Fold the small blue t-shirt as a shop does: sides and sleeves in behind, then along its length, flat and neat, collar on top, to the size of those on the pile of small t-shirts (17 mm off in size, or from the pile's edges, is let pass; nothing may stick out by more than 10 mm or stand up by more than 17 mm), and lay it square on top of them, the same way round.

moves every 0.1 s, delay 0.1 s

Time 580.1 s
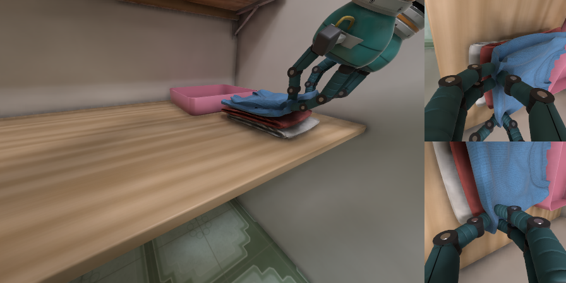C528 R570516347463581544454442568002t500487647i512506647m488507648e633455260 L548517325485588545449454572000t500510647i512492648m488494648e488437289 E502528

R503496498493500496500 L502498498497500498500
R502498497494500496500 L503499497498500498500
R502499497496500497500 L503499497498500499500
R502499498498500498500
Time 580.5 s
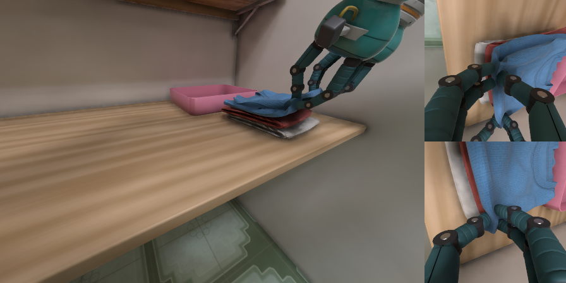C528 R571515346467587537452451572002t500487647i512506647m488507648e631455262 L549516324488590542447458574000t500510647i512492648m488494648e487437289 E502528

hold
hold
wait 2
L501500499500499500500
R499501501 L501500498
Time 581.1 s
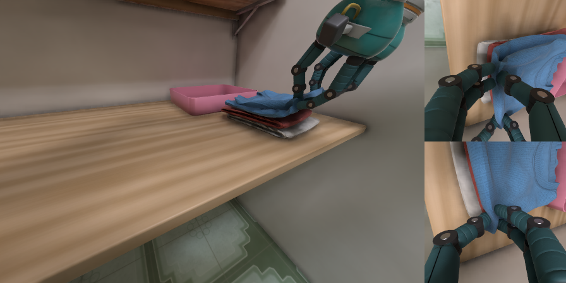C528 R572515345468588535451453573002t500487647i512506647m488507648e631454263 L549516323488590541447459574000t500510647i512492648m488494648e487437289 E502528

R499501501500499500500 L502500498500499500500
Re499497501 L502500498501499500500
R499500500500498500500 L502501498501498500500
R499501501 L501501498501498501500
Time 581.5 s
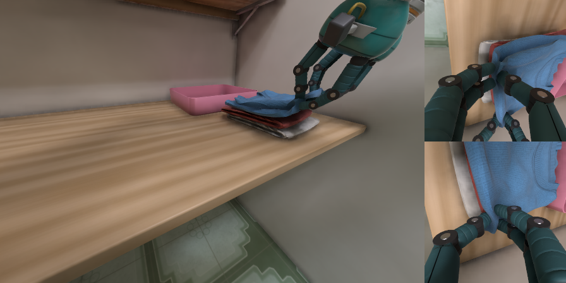C528 R571515345468588535450453572002t500487647i512506647m488507648e631454263 L550516322487590542446458573000t500510647i512492648m488494648e488438288 E502528

R499503500500499501500 L501502498
R500503500 L501502498501499501500
R500504500501499501500 L501504498502500501500
R500506500 L501506498502500501500
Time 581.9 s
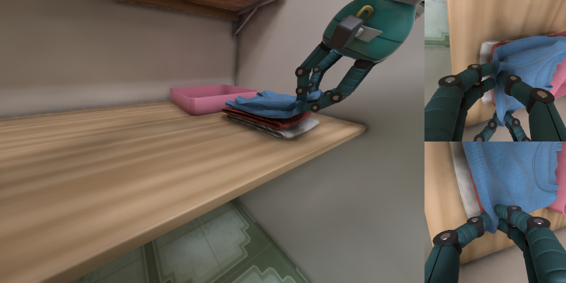C528 R571516346467588535449452572002t500487647i512506647m488507648e631455263 L550517322485589542445457572000t500510647i512492648m488494648e490438287 E502528

R501507500501500500500 L501507499501500501500
R501507500501500501500 L500508499501500501500
R501506500501500501500 L500508499501500501500
R501505500 L500507499501500501500
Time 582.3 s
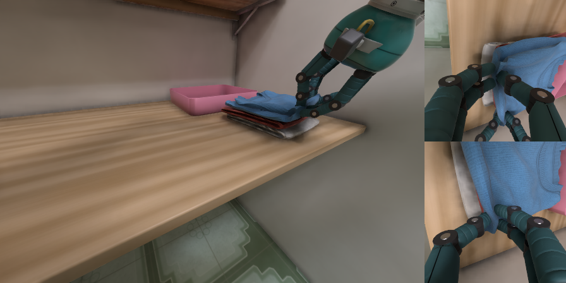C528 R571519346465587536449450571002t500487646i512506647m488507648e631456263 L551520321484588544446455571000t500510647i512492648m488494648e491440287 E502528

hold
hold
hold
R500501500
hold
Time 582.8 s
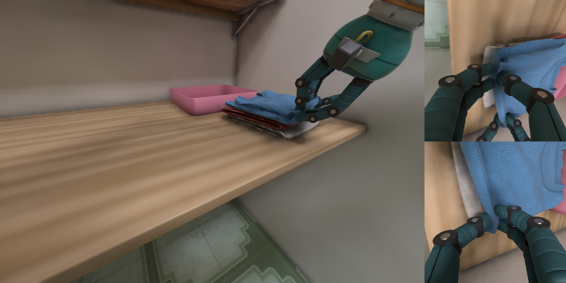C528 R571520346465586536449450570002t500487646i512506647m488507648e631456262 L551521321483588545446453570000t500510647i512492648m488494648e492441287 E502528

hold
L501500500
L501501499
L501501497
L502501497
hold
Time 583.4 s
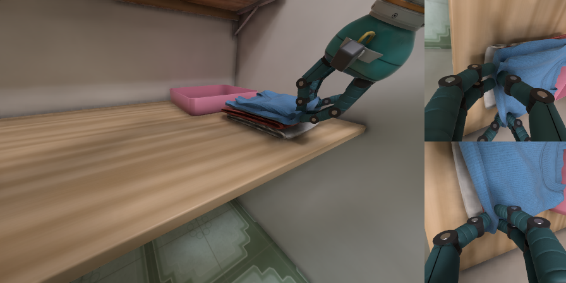C528 R571520346465586536449450570002t500487646i512506647m488507648e631456262 L551522320483588545446453570000t500510647i512492648m488494648e493441286 E502528

L501500498
hold
L501500499
hold
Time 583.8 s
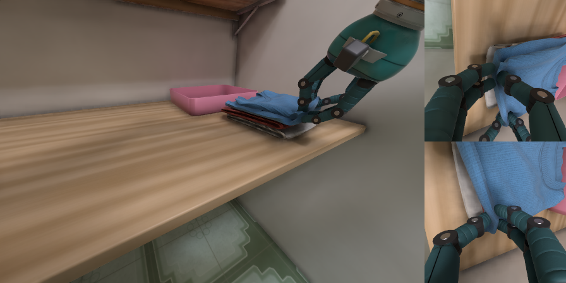C528 R571520345465586536449450570002t500487646i512506647m488507648e631456262 L552522320483588545446453570000t500510647i512492648m488494648e493441286 E502528

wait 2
Rm500482491 Li500508496
Rt500511494i500495496m500492495 Lt500495497i500501498m500501498
Rt500492498i500514499m500512498 Lt500509499i500489499m500487499
R500500500t500479499i500525499m500524498 Lt500519499i500481499m500479499
Rt500476500i500523500m500524499 Lt500521499i500479499m500479499
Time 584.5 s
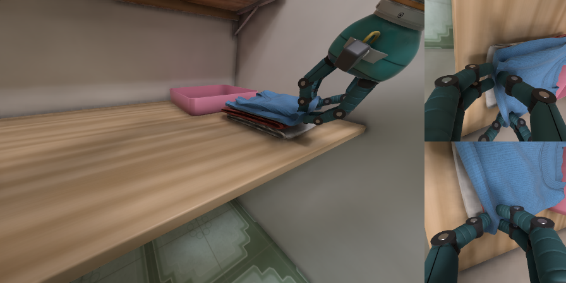C528 R572521345465586536449450570017t500481645i512516646m488515647e631456262 L552522320483588545446453570015t500517646i512484647m488486647e493441286 E502528

Rt500481500i500520500m500521500 Lt500514500i500486500m500485500
Rt500492500i500510500m500511500
Rt500499500m500505500 Lt500501500m500497500
hold
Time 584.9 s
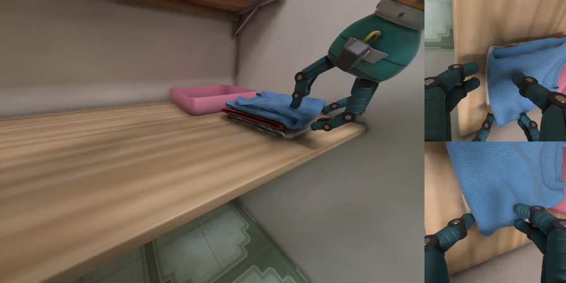C528 R571520345465586536449450570054t500463645i512534647m488534647e631456262 L552522320483588545446453570043t500531646i512471647m488471647e493441286 E502528

hold
R499499500
hold
R500499500
hold
R501499500 L501500500
hold
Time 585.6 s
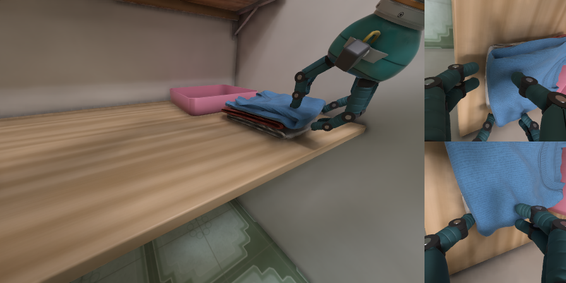C528 R571520345465586536449450570053t500464645i512534647m488534646e631456262 L552522320483588545446453570042t500530646i512471647m488471647e493441286 E502528

R500499500
hold
hold
R502500498 L500499499
R503499497 L501498498
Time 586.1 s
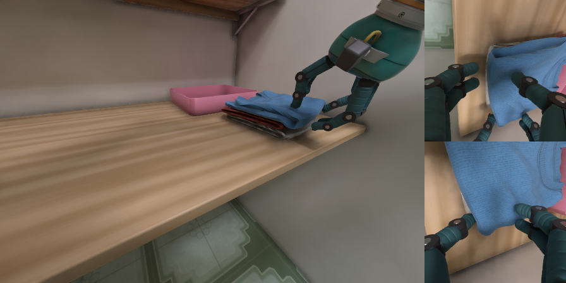C528 R572520345465586536449450570053t500464645i512534647m488534646e632456262 L552521320483588545446453570042t500530646i512471647m488471647e493441286 E502528

R504499496 L501496497
R503498496 L501496496
R503497496 L501495497
R502497497 L501494497
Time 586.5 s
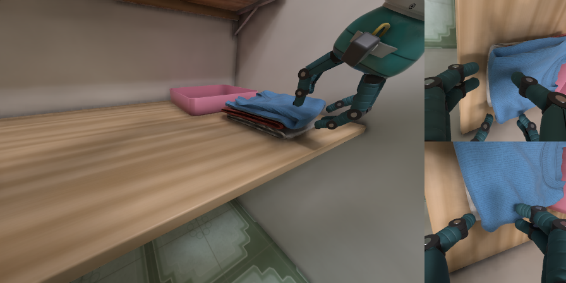C528 R573519344465586536449450570053t500465645i512534647m488534646e633455260 L552520318483588545446453570042t500530646i512471647m488471647e494440285 E502528

R502496498 L500493498
R501494499500499499500 L500492499500500499500
R500491500500498498500 L498488499499500498500
R499487501500497498500 L495485498498500498500
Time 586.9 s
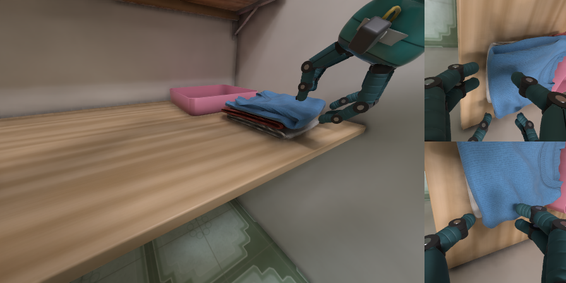C528 R574517343466587536448450570053t500465645i512534647m488534646e633454259 L552517318484588545446454570042t500530646i512471647m488471647e493438285 E502528

R497482501499497498500 L493482497498500498500
R496480500499497497500 L492483496498501497500
R497487499 L494489497
R499496500
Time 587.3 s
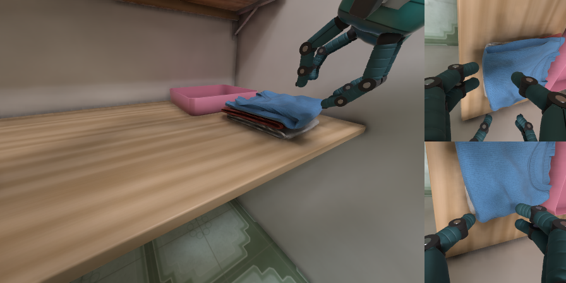C528 R572509343467588534443453568053t500465645i512534647m488534646e632452260 L549509316488590543445458572042t500530646i512471647m488471647e486432287 E502528

hold
hold
R499492501500499499500t500496500i500504500m500504500 L495493498499500499500t500504500i500496500m500496500
R497484502500497497500t500488500i500512500m500512500 L489486496498500498500t500509500i500492500m500491500
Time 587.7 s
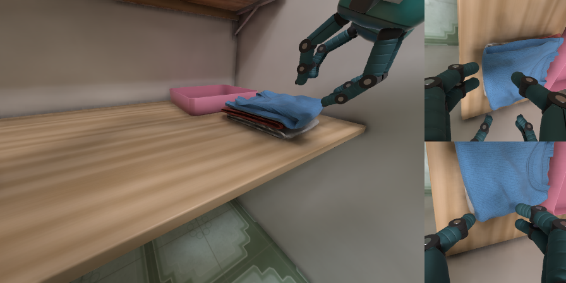C528 R573509343468588534443453568053t500464645i512534647m488535646e632452261 L549509316488590542445458572043t500530646i512471647m488471647e486432287 E502528

R495484503500495496500 L486485495498500497500t500508500i500492500m500492500
R495488503500494496500 L486491495498500497500
R493491504501491495500e493496510 L486496496498500498500
R490493505502488494500e492496512 L485499497498500498500
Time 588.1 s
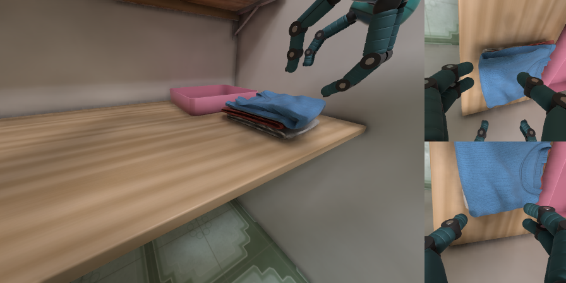C528 R571503344470590532435456563075t500453645i512545647m488545647e630451263 L543504314492591540443463573058t500538646i512463647m488463647e479426289 E502528

R488494506502486494500e491498514 L482500499498500498500
R486494507502486493500e488499517 L479501500498500498500
R484494508502486493500 L477499501499500498500
R482495509502486493500 L475499502499500498500
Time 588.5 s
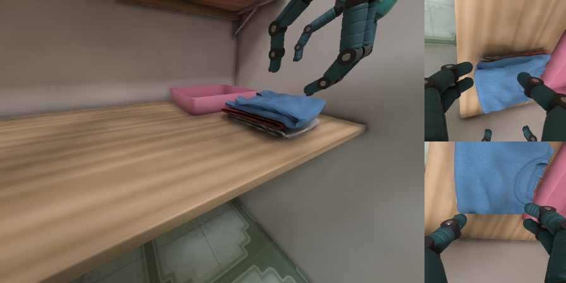C528 R565499347473592529420462546076t500453645i512546647m488546646e626449269 L535504313495592538442467574059t500538646i512463647m488463647e469424292 E502528

R480495511502486493500 L475501503498500499500e474493503
R479496511502486493500 L477501503498500499500e476494502
R478497511502485493500 L478500504499499498500
R477497511502486494500 L478499505499499498500
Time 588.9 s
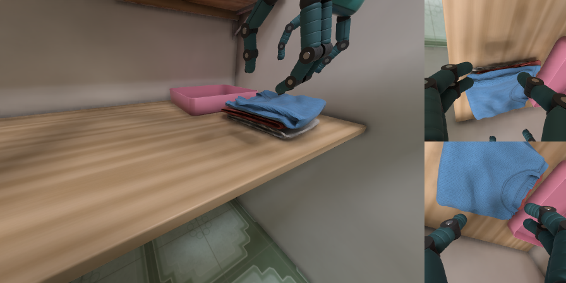C528 R556498351477594526408470526076t500453645i512546647m488546646e618449277 L525504314498593536441470575059t500538646i512463647m488463647e458421293 E502528

R478497511502486494500 L479499505498500498500
R480499511502486494500 L481500505
R481500510502486494500 L484501505499500499500
R482501508502486495500 L486501505
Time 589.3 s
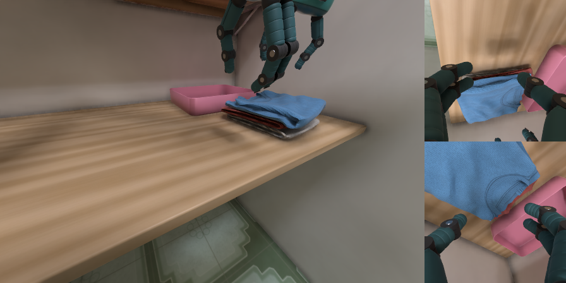C528 R547497356480595523403478505076t500453645i512546647m488546646e609449285 L516504316500594534440473575059t500538646i512463647m488463647e448421294 E502528

R483502507502486496500 L486501505
R484503508501486496500 L487502505
R485504508501487496500 L487503505499500499500
R484504507501487496500e482498509 L488504506
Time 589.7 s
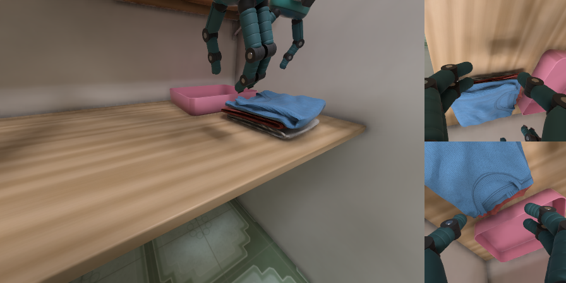C528 R539498360482596521403486481076t500453645i512546647m488546646e599450292 L509504319501594533440474575059t500538646i512463647m488463647e440422294 E502528

R484505507501487496500 L489504506
R485505507501488496500 L490504506
R487507507501489497500 L491505506500500499500
R487506507501489497500 L492505506
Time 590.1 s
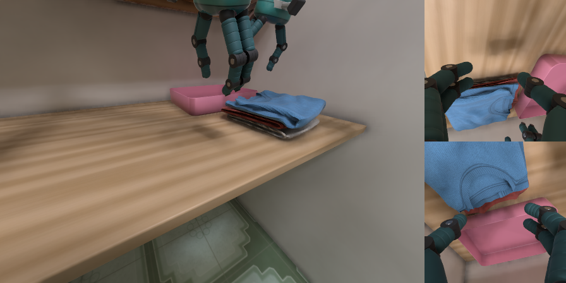C528 R533501363483597519407491463076t500453645i512546647m488546646e591451295 L505506322502594533440475576059t500538646i512463647m488463647e435424295 E502528

R487506506501489497500 L492504506
R487506505501490497500 L493503506
R488505505501491497500 L494503505
R489504505501492497500 L494504504499500499500
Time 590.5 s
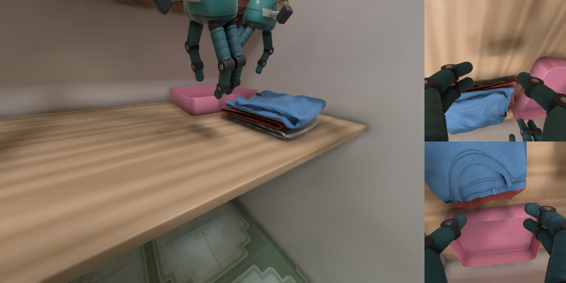C528 R527503365485597517413495451076t500453645i512546647m488546646e585452297 L502508324502594533439475575059t500538646i512463647m488463647e433425295 E502528

R491504504501492498500 L495505504
R492504504501493498500 L496504504
L498502502
R498500501
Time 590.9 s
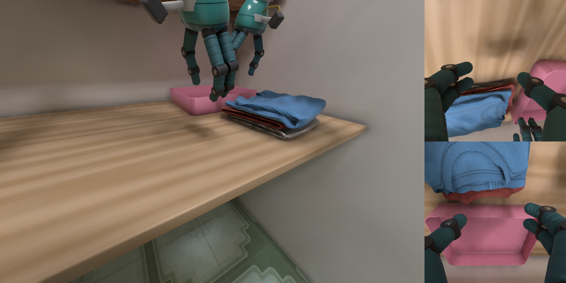C528 R524505367486598517419499441076t500453645i512546647m488546646e580453299 L500509325503595532439476576059t500538646i512463647m488463647e430426295 E502528

R500500501
hold
R500501500t500504500i500496500m500496500
R499504501t500505500i500495500m500495500
R497508503499500500500t500505500m500495500
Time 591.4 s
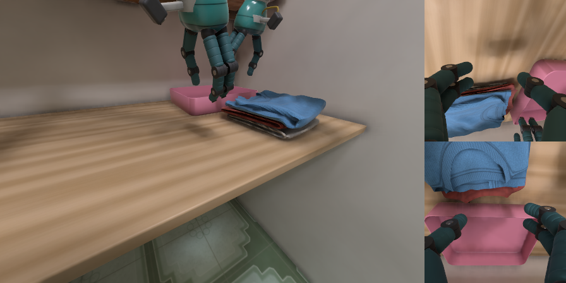C528 R523505367486598517419499441073t500454645i512545647m488545646e579453299 L500510325503595532439476576059t500538646i512463647m488463647e430427295 E502528

R495511504t500505500i500495500m500495500
R494512504499501499500t500501500i500499500m500499500
R494513504499501499500t500505500i500495500m500496500
R494514505499501499500t500502500i500498500
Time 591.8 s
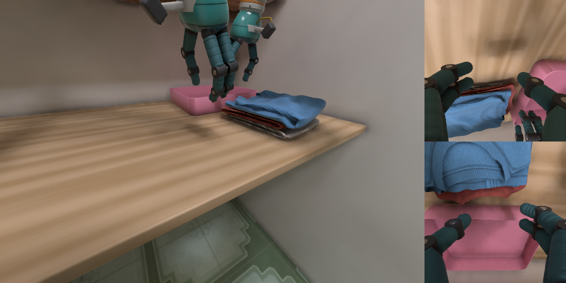C528 R521510369487598516419499442065t500459645i512540647m488540647e575456300 L500510325503595532439476576059t500538646i512463647m488463647e430427295 E502528

R494516505499501499500t500507500i500495500m500495500
R495516505498501499500t500501500i500499500m500499500
R496516505t500499500
R495516504499501499500i500501500
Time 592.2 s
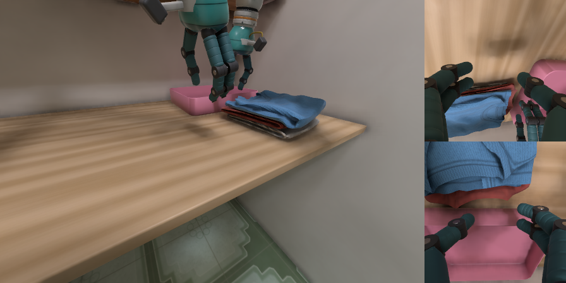C528 R519517371489598513418498443057t500463646i512537647m488537647e567460301 L500510325503595532439476576059t500538646i512463647m488463647e430427295 E502528

R496516502
R498515502500501500500
R500515502
R500515502e497504500
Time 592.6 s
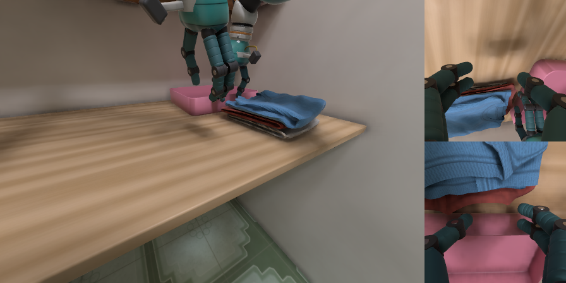C528 R518523372489599513417498444059t500461645i512537647m488537647e565463302 L500510325503595532439476576059t500538646i512463647m488463647e430427295 E502528

R499514501
R499517501
R499519501
R500518500
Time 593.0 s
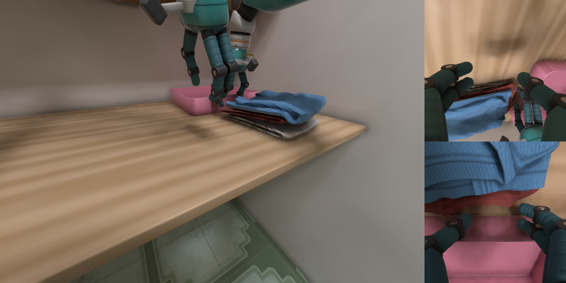C528 R517527373490598515417500444060t500461645i512538647m488537647e563465302 L500510325503595532439476576059t500538646i512463647m488463647e430427295 E502528

R501515499t500501501
Ri500499500
hold
hold
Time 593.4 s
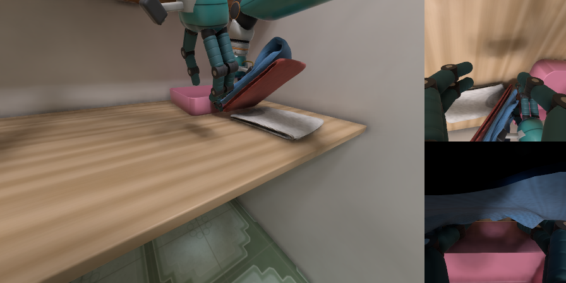C528 R517531373490599514417499444059t500461646i512538647m488537647e562467301 L500510325503595532439476576059t500538646i512463647m488463647e430427295 E502528

hold
hold
hold
hold
hold
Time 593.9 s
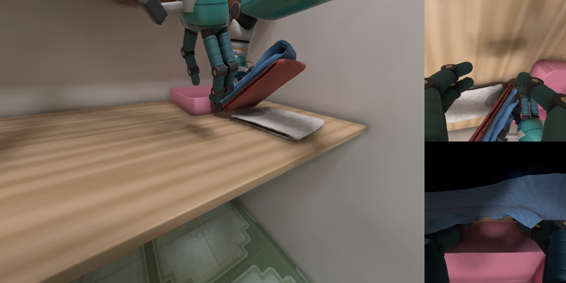C528 R517531373489599514417499444059t500461646i512538647m488537647e562467302 L500510325503595532439476576059t500538646i512463647m488463647e430427295 E502528

hold
R501501498
R501500498
R501499498
R501498499
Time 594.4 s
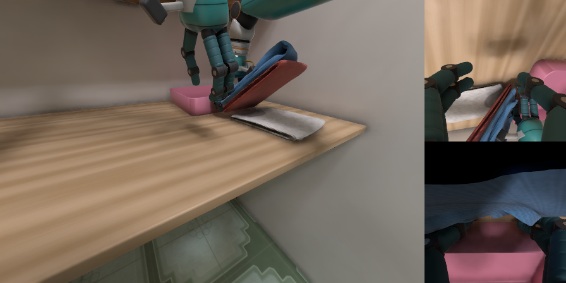C528 R517530373489599513417499444059t500462646i512538647m488537647e563467302 L500510325503595532439476576059t500538646i512463647m488463647e430427295 E502528

R501498499
R501499499500501500500
R501499499t500499499
R501498500
